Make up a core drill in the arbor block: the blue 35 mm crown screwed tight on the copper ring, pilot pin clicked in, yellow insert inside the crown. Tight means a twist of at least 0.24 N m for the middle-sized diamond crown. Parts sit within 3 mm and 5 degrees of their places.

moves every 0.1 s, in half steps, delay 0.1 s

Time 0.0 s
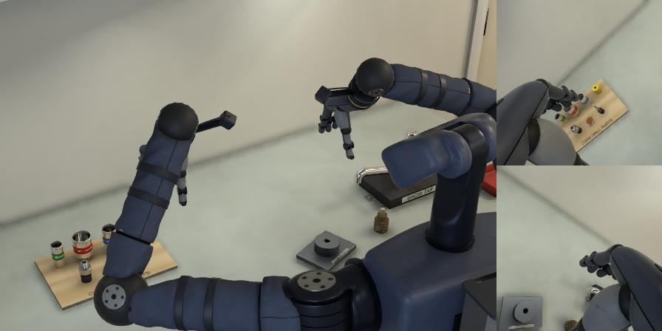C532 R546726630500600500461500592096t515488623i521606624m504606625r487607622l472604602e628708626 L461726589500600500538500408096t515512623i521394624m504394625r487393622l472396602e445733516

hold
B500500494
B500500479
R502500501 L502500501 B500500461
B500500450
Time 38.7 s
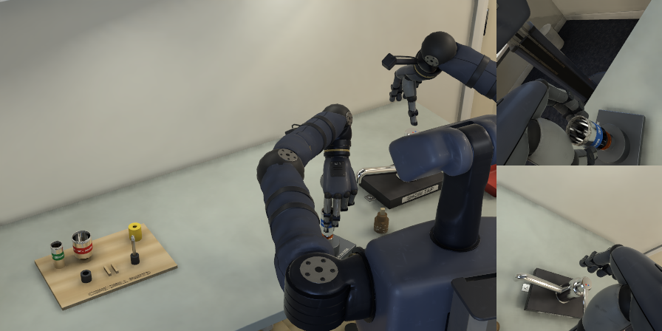C532 R589731673500600500478500597096t515488623i521606624m504606625r487607622l472604602e661713615 L545781637499600498483501599035t516479625i524429626m506429625r490457556l478458551e510723593

L496498499500402500500t499504500i500495500r500501506l501502505e409492473
L498498499502400500500t500501500r500501504l501501504
L500498500502400500500r501502504
L500496500500400498500r500502503l500500502e405484449
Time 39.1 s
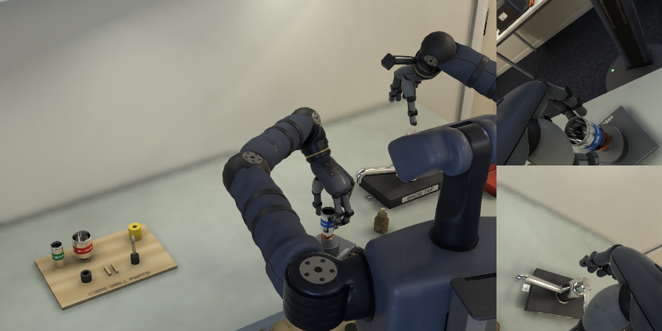C532 R589731673500600500478500597096t515488623i521606624m504606625r487607622l472604602e661713615 L544781637499600498428501569046t515484625i524423626m506424625r490459561l478461555e495722589

L498496500500400498500r500501503
L498498499501402498500l500500502e426462444
L500500498502402500500r500500502
L500498498500404500500r500499501l501500502e468430454
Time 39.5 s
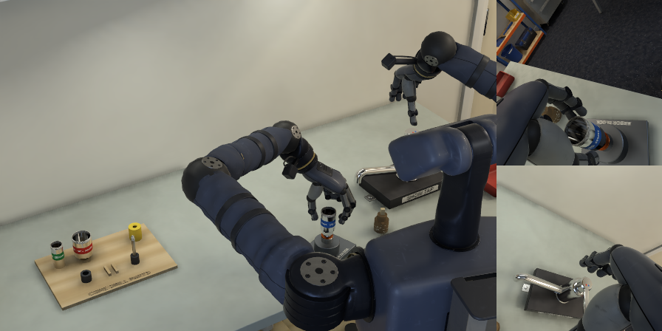C532 R589731673500600500478500597096t515488623i521606624m504606625r487607622l472604602e661713615 L544781637501600499400501494046t515484625i524423626m506423625r490461564l478460557e474713575

L501498498501410498500r500499501
L500498500502422500500r500499501
L502498500502438500500e538412488
L500496500500462500500
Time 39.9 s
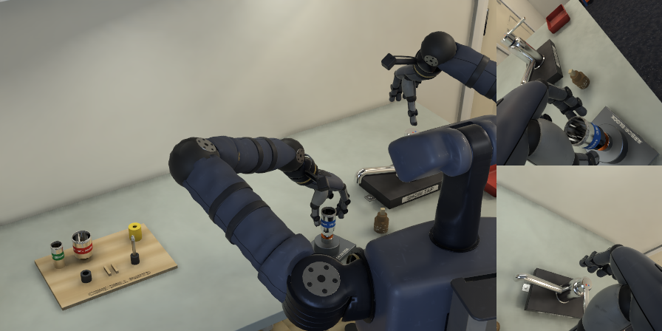C532 R589731673500600500478500597096t515488623i521606624m504606625r487607622l472604602e661713615 L544781637501600500423501437046t515484625i524423626m506423625r490460566l479461559e478695570

hold
L498500500500498500500
hold
Lt500497500i500503500m500502501
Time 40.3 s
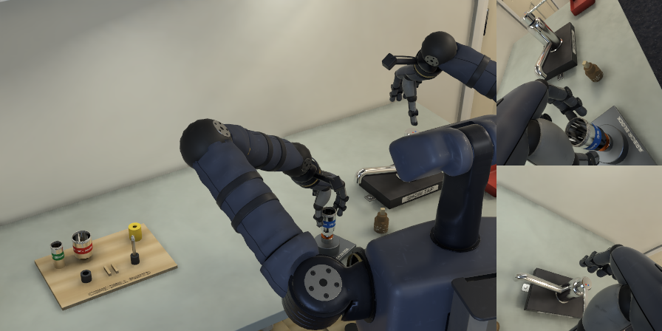C532 R589731673500600500478500597096t515488623i521606624m504606625r487607622l472604602e661713615 L544781636502600500430501428046t515484625i524423626m506423625r490460566l479460559e479692570

L501500498500502500500t500488500i500512500m500510501
L501500498500506500500t500487500i500513500m500512500e484520500
L500500500500512500500t500489499i500507499m500508499e471540499
L498500500500518500500t500497499m500502499
